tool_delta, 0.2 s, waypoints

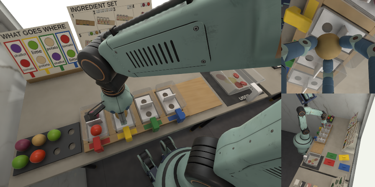R -71 418 188, -1 100 -1, -32 0 95, 38, tips 0 -27 147, 24 14 146, -23 13 146. Base. Head -29 57. Camera 528, 0 84 54, 100 0 0

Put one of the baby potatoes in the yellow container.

R498502532500499500485t500508497i493495497m508495496
